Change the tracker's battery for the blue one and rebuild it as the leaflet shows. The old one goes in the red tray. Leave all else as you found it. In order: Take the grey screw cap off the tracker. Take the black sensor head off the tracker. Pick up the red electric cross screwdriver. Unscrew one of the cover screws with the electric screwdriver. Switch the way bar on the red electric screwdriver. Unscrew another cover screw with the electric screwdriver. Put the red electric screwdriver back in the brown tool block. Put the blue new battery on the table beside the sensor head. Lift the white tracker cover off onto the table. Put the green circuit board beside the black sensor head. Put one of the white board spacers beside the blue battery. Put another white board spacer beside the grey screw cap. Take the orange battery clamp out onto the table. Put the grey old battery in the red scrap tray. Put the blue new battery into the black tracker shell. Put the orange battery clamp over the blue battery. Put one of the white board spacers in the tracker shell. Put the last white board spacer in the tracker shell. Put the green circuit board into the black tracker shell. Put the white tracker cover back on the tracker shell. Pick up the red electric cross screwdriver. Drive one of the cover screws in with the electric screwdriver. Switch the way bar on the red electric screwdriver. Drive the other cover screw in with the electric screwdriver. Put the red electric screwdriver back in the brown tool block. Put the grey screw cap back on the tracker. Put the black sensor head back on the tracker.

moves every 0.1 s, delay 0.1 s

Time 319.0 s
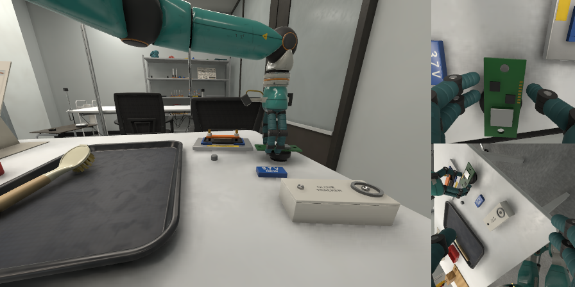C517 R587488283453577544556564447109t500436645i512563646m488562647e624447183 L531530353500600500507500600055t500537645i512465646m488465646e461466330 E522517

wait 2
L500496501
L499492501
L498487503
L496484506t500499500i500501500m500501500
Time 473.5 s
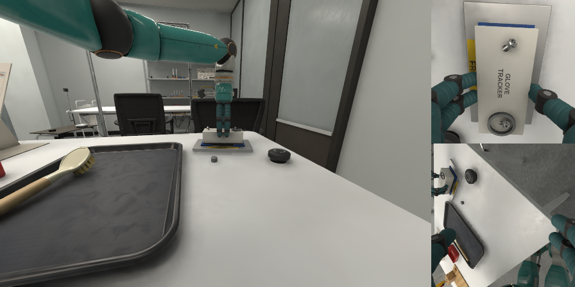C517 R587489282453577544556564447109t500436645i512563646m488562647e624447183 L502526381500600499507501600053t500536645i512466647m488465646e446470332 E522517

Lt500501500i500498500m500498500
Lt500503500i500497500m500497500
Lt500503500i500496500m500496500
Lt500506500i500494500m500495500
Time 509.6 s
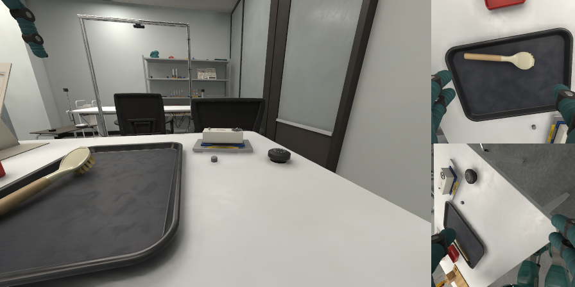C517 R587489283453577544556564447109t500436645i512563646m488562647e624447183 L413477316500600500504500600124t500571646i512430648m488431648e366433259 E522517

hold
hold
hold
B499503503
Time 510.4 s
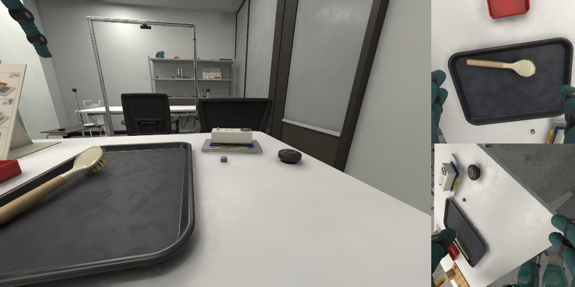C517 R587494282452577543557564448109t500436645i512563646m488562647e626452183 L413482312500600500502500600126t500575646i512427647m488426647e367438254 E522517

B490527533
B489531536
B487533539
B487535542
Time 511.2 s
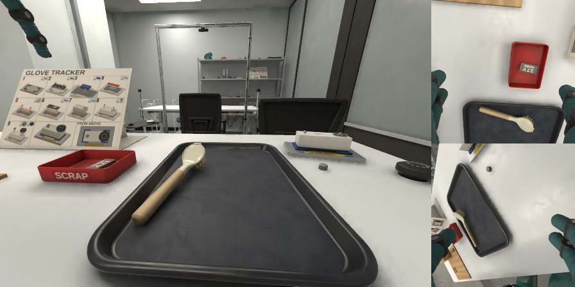C517 R587490286452577542557564449109t500436645i512563646m488562647e627448187 L412479313500600500501500600126t500575646i512427647m488426647e367435254 E522517

B488531537
B489528533
B491524529
B493519523
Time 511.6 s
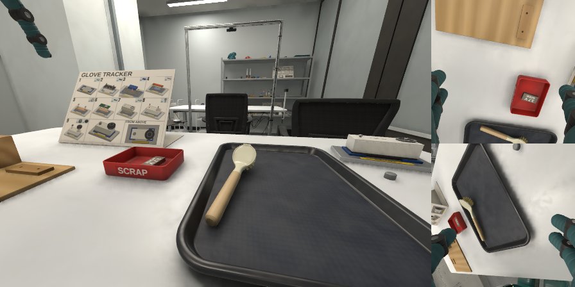C517 R588490283452577543557564449109t500436645i512563646m488562647e627448184 L413478312500600500502500600126t500575646i512427647m488426647e368434254 E522517

B495514517
B497509511
hold
hold
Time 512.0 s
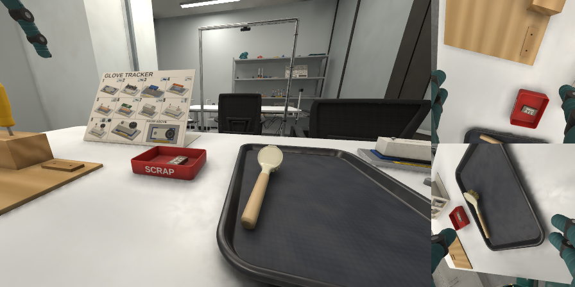C517 R591490283453577544556564448109t500436645i512563646m488562647e629448183 L417479315501600500504500600126t500575646i512427647m488426647e371434258 E522517

hold
E507497
E526488
E545479
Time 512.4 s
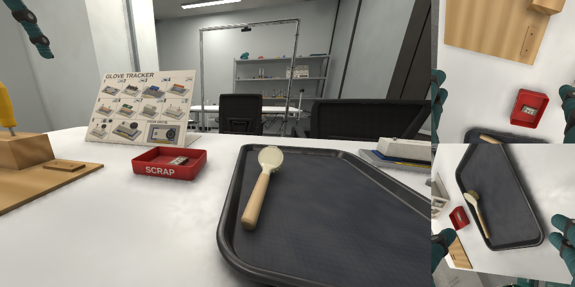C517 R592490282453577544556564447109t500436645i512563646m488562647e629448182 L418479316500600500504500600126t500575646i512427647m488426647e371434259 E524516

E550477
E536483
hold
hold
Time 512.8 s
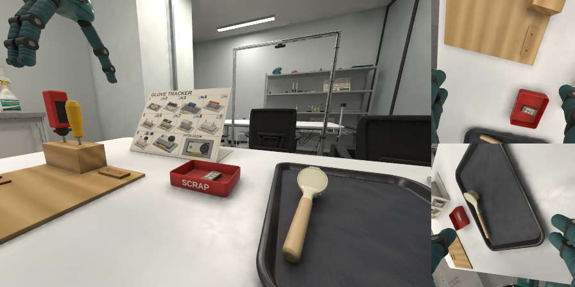C512 R602494263462577552545564438109t500436645i512563646m488562647e620452158 L437483327500600500522500598126t500575646i512427647m488426647e381439280 E534512

hold
hold
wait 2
L495500501t500499500m500501500
L488500503500501500500t500496502i500503501m500504501
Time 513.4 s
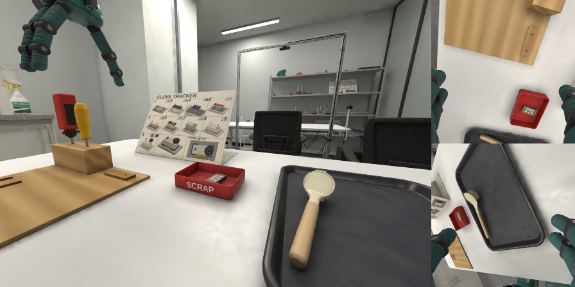C511 R603495261463577553544564437109t500436645i512563646m488562647e619453155 L439483329500600500525500597126t500575646i512427647m488426647e382439282 E534511

L480500506500502500500t500497500i500503500m500503500
L474500508500502500500t500496500i500504500m500504500
L467500510500502500500t500498499i500503499m500503499
L463500510500503500500t500497499i500503499m500503499e495504485
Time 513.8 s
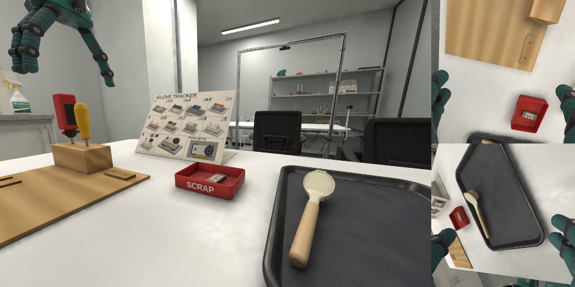C511 R603495261463577553544564437109t500436645i512563646m488562647e619453155 L430483332501600500527500596123t500571646i512431647m488431647e381439276 E534511

L462500510500503500500t500497499i500504499m500504499
L462500511500503501500t500497500i500505500m500504500
L461500512501503501500t500496500i500505500m500505500
L462500512501503501500i500505500m500505500
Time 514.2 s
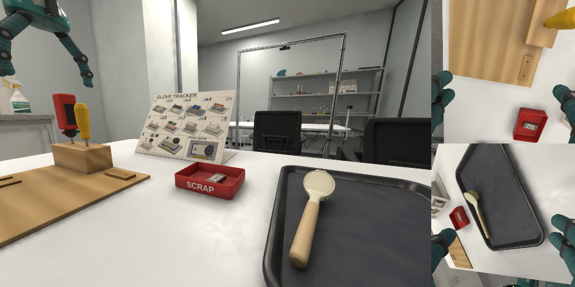C511 R603495261463577553544564437109t500436645i512563646m488562647e619453155 L413483336501600500531500595114t500567646i512436647m488436647e379440271 E534511

L462500513500503501500t500497500i500505500m500505500e498504500
L464501515500503501500t500493500i500505500m500505500
L466501520500503500500t500497500i500505500m500505500
L469500523500503500500t500494500i500505500m500505500
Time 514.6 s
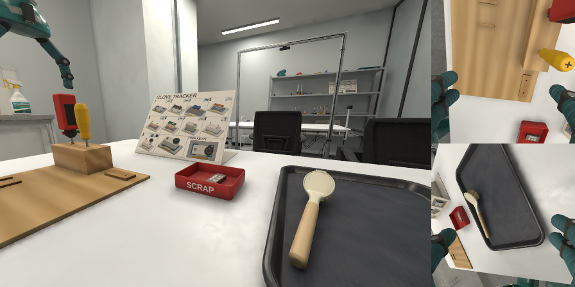C511 R603495261463577553544564437109t500436645i512563646m488562647e619453155 L397484343500600500536500593102t500561646i512442646m488442646e379441273 E534511

L471501524t500498500i500504500m500505500e503503518
L471501523501502501500t500494499i500506500m500505500
L476501519501502501500t500501500i500502500m500502500
L481501516500502501500t500496501i500505501m500505501
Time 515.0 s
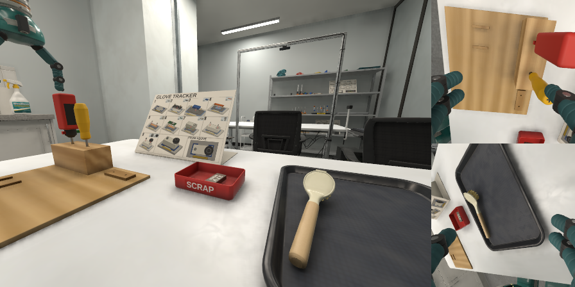C511 R603495261463577553544564437109t500436645i512563646m488562647e619453155 L384484353501600500539500592091t500556645i512448646m488448646e381442281 E534511

L488501511t500497500i500504500m500505500
L493500507t500495500i500504500m500504500
Lt500496500
Lt500497500
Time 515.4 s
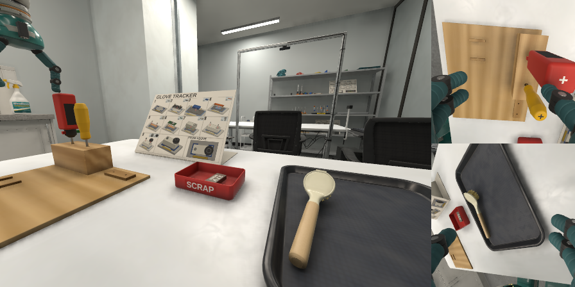C511 R603495261463577553544564437109t500436645i512563646m488562647e619453155 L379484357500600500541500591084t500553646i512452647m488452647e382442284 E534511

L500500500t500497500
Li500503500m500503500
Li500501500m500501500
Lt500498500i500502500m500502500
L499500500t500499500i500499500m500499500
hold
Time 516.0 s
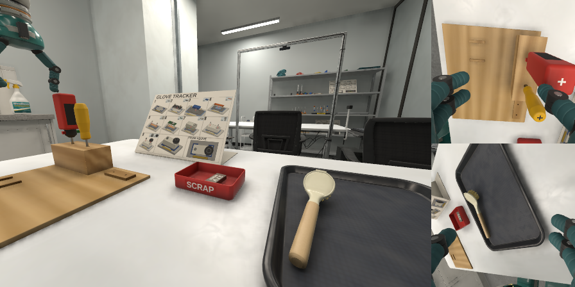C511 R603495261463577553544564437109t500436645i512563646m488562647e619453155 L379484357500600500541500591078t500549646i512454647m488454647e382442284 E534511

hold
L500500499
hold
hold
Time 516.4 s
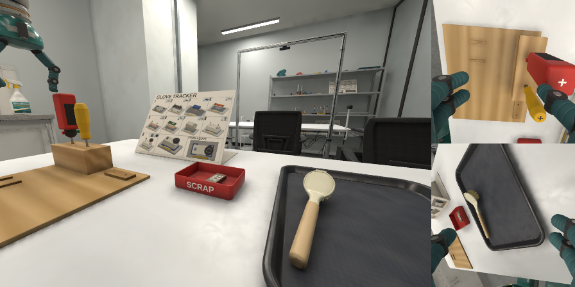C511 R603495261463577553544564437109t500436645i512563646m488562647e619453155 L379484357500600500540500591079t500549646i512453647m488453647e382442284 E534511

L500494503t500498500i500502500m500502500
L501490507t500495500i500505500m500505500
L506493518t500499500i500501500m500501500
L509497528t500496500i500503500m500503500
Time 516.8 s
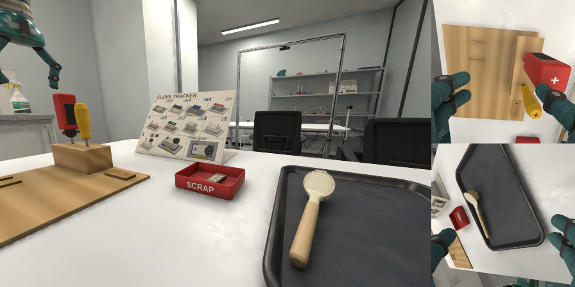C511 R603495260463577553544564437109t500436645i512563646m488562647e619453155 L380481360500600500540500592073t500546646i512456647m488456647e383442288 E534511

L510499531t500499500
L509500527t500500499
L506500518t500496500i500506500m500506500
L504500510t500499500i500501500m500501500
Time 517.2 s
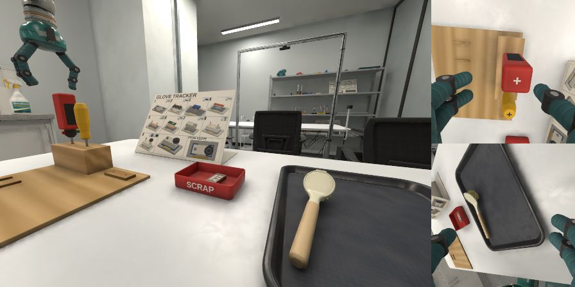C511 R603495261463577553544564437109t500436645i512563646m488562647e619453155 L384481371500600499540500591069t500544645i512458647m488458647e389444300 E534511

L502500504t500495500i500504500m500504500
Lt500499500i500499500m500499500
hold
Lt500501500i500499500m500499500
L500501500
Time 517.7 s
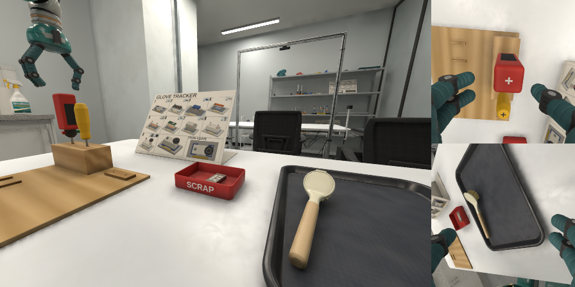C511 R603495261463577553544564437109t500436645i512563646m488562647e619453155 L384481373500600500540500591065t500542646i512459647m488459647e389444301 E534511

L500504501
L500509502t500499500i500501500m500501500
L500517502
L501523502e496504496
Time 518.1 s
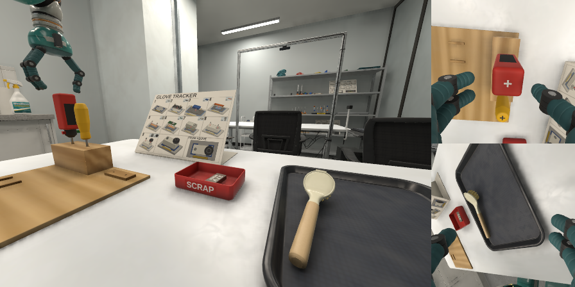C511 R603495261463577553544564437109t500436645i512563646m488562647e619453155 L384485373500600500540500591065t500541646i512460647m488460647e389444301 E534511

L501528501t500496500i500503500m500503500
L500531500t500499500i500501500m500501500
L499532499t500496500i500503500m500503500
L499530500t500500499i500501500m500501500
